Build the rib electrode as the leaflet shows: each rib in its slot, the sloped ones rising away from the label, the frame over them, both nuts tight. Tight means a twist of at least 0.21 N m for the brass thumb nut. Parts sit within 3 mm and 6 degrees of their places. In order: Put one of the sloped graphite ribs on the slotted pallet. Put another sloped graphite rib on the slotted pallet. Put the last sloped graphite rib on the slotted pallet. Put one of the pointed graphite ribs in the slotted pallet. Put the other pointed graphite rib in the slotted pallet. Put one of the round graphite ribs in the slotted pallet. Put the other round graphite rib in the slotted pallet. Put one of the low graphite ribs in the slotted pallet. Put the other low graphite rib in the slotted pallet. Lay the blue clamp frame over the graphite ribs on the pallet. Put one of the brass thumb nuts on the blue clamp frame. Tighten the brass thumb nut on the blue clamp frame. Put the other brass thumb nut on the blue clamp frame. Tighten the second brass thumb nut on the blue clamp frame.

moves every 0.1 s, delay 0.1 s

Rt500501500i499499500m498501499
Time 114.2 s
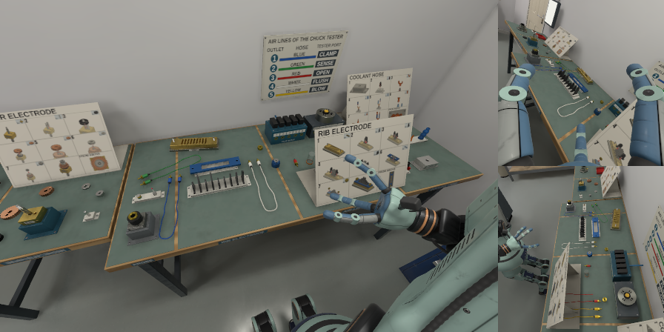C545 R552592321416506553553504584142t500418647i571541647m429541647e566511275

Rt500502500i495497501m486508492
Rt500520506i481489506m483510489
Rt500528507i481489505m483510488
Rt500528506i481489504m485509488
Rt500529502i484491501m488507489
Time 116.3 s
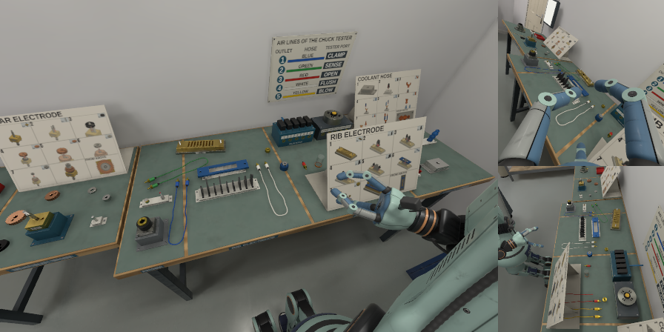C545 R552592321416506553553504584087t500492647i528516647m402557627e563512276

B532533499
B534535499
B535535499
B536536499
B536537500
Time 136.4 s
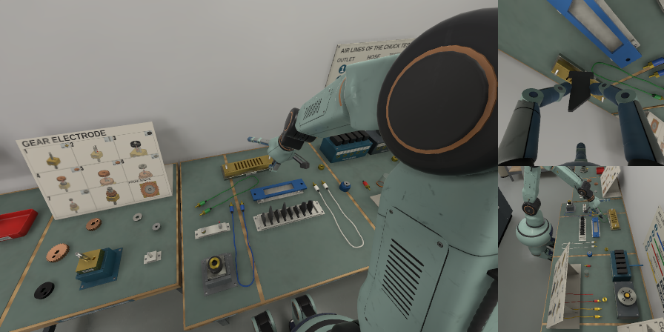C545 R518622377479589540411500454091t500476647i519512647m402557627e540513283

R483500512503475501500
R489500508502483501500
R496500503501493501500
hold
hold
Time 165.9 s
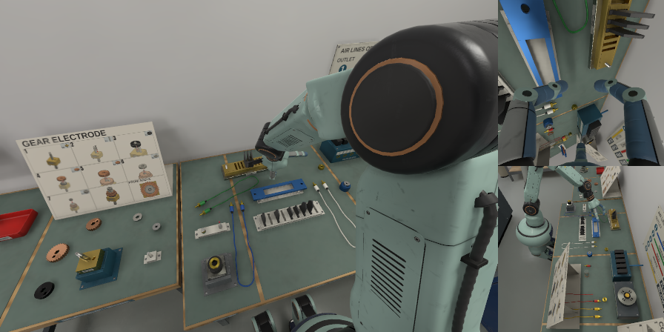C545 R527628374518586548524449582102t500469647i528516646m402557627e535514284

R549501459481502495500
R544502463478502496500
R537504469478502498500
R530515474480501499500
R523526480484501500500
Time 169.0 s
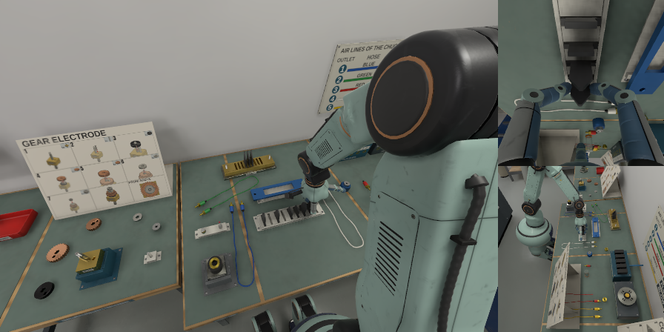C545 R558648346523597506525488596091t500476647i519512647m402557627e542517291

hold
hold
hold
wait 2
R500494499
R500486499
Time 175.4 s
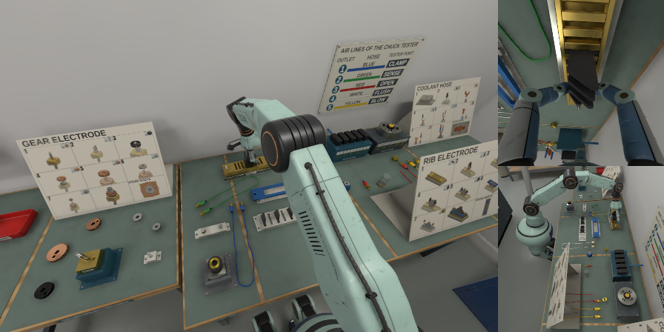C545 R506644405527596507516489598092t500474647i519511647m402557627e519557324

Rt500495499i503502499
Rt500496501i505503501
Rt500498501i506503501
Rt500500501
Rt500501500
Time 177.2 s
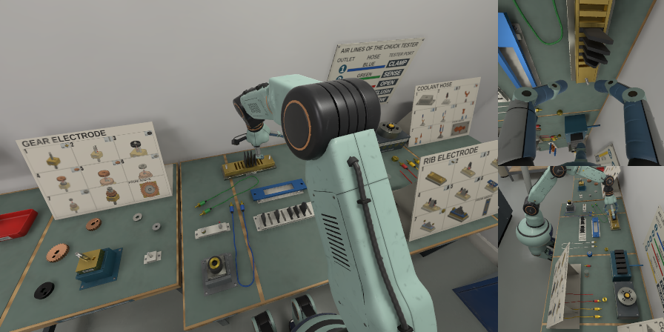C545 R515628394522593530519466592103t500468647i528516647m402557627e528526301

R536501448518501503500
R536502446508501502500
R537502447496502499500
R539501450486503497500
R537501453479503497500
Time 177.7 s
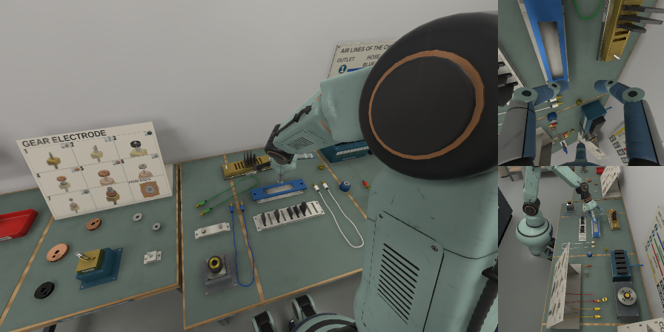C545 R533628369520587545523451584103t500468647i528516647m402557627e537513282

R532503458476502498500
R526508465478502499500
R520519472483502499500
R515530479487501500500
R509534489
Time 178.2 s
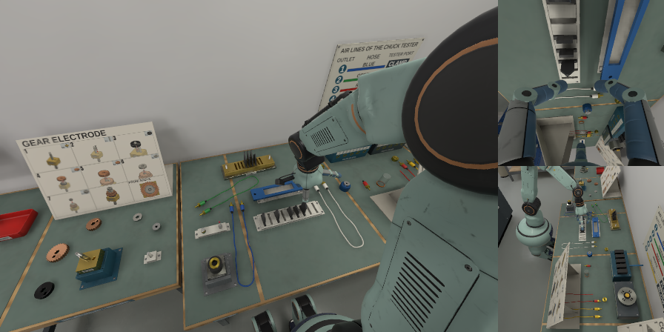C545 R550634346523597510525484595103t500468647i528516647m402557627e541512281

R504534496
R500527498499500499500
R499518499
R500509500
R500503500
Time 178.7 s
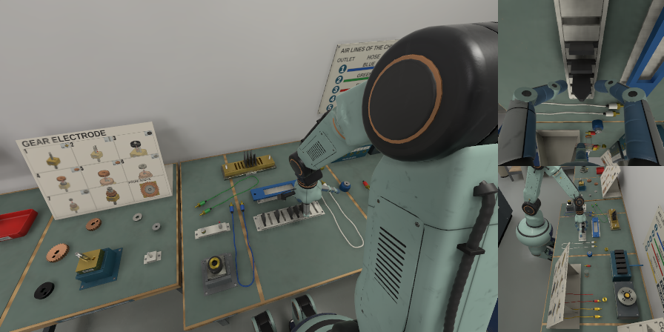C546 R551647344524597506525488596103t500468647i528516647m402557627e540516289

hold
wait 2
Rt500506500i497498501
hold
Rt500506500i497498501
Rt500503500i496497500
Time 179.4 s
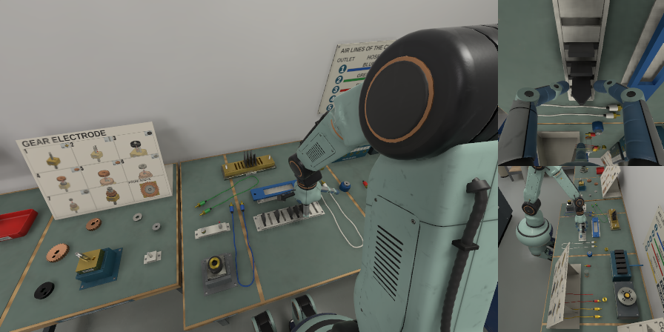C545 R551648344524597506525488596098t500472647i526515647m402557627e540517290

Rt500502500i495497499
Ri495497499
Ri495497499
Ri495497499
Rt500502499i495497499
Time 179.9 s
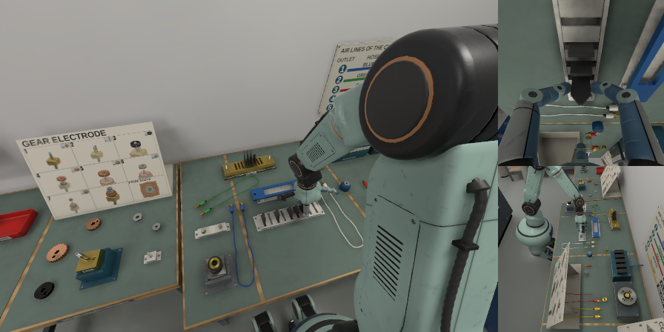C545 R551648344524597506525488596093t500475647i521512647m402557627e540517290

Rt500503499i495497499
Rt500504498i495496498
Ri494495498
R500499500t500504498i494495497
R500494500
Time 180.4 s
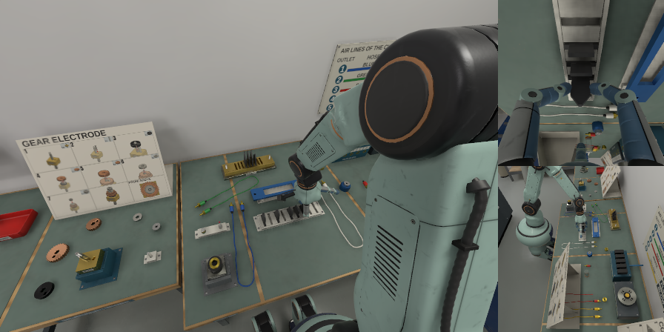C545 R551648344524597506525488596091t500475646i519512647m402557627e540517290

R500487500
R501479500
R501473500
R499465500
R497461501501500500500
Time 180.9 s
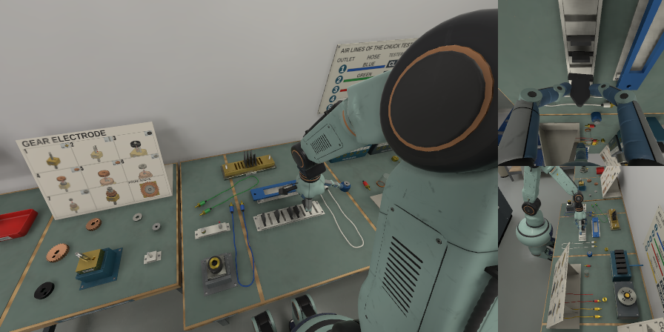C546 R551635344524597506525488596090t500475646i518512647m402557627e541512280

R492466505507500501500
R486474510514500501500
R478484515519499501500
R471492520521499502500
R464497525521499504500
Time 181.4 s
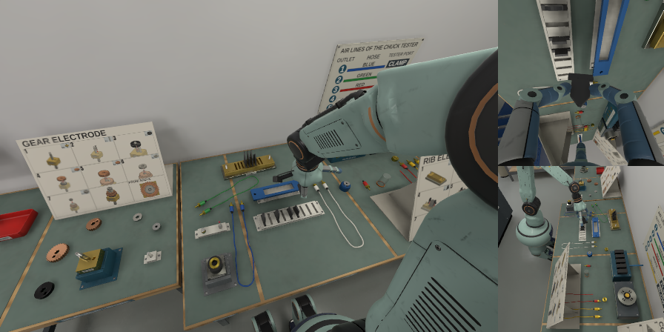C545 R544623350522593528525466591090t500475646i518512647m402557627e542508269

R461500527518498505500
R460501528512498504500
R459501529507498504500
R460501530500498502500
R461500531495499500500
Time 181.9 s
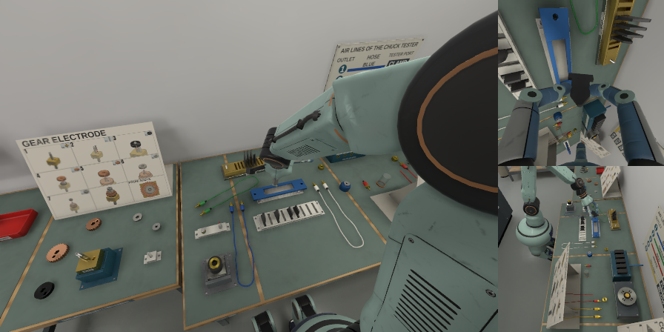C545 R520622367516586549525449582090t500475646i517512647m402557627e536511277

R463500530491499498500
R466501527489499497500
R474501520492499498500
R483500512496499499500
R492499505
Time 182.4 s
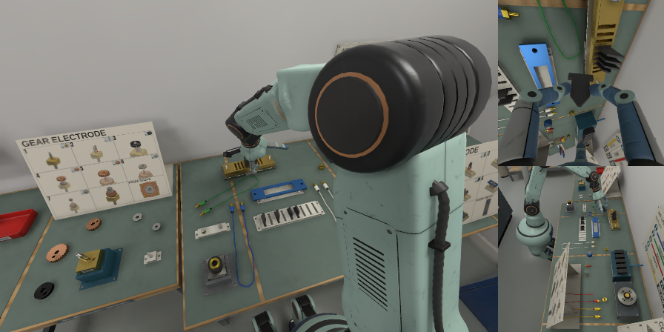C546 R505623379518592536522461589090t500475646i517512647m402557627e528519290

R498500501
hold
hold
R496500508498499499500
R491500517496498499500
R485501527494497498500
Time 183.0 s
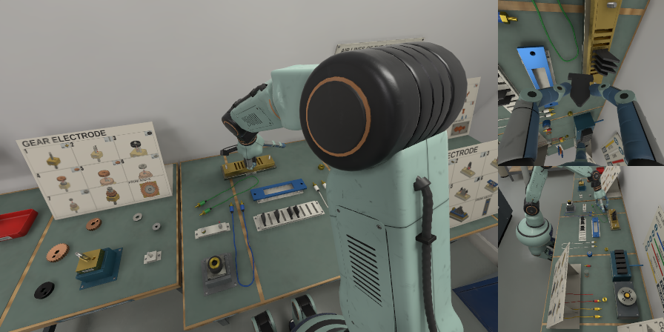C545 R502622382519592534521463590090t500475646i517512647m402557627e525523296

R481500533492496498500
R481502534492496498500
R485505529493497498500
R489514521495498498500
R493522512498498499500
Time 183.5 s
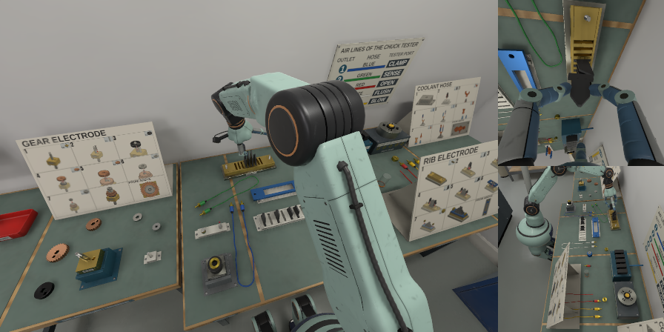C546 R494624397520595522514475596090t500475646i517512647m402557627e518537309

R496529506
R499530502
R500523500
R500515500
R500507500
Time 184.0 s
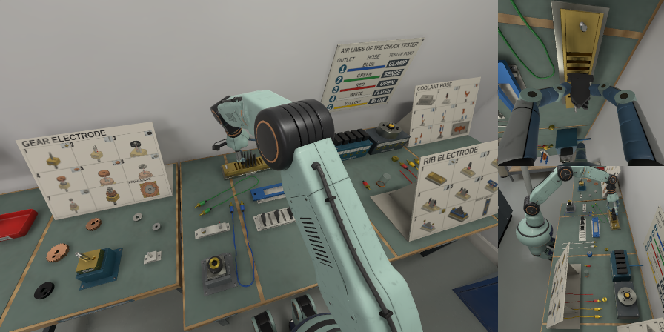C546 R492638400521596520513477596090t500475646i517512647m402557627e515546315

hold
hold
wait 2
R500502499
R500503499499500500500
R500504499
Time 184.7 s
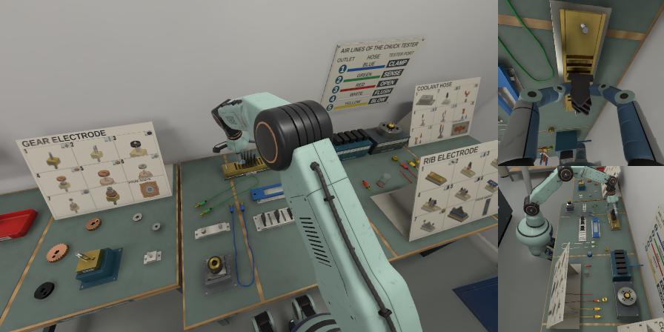C545 R492639400521596521512476596090t500475646i517512647m402557627e515546316

R500505500
R500504500
R500502499499500500500
R501502499498500499500
R501501500497500499500
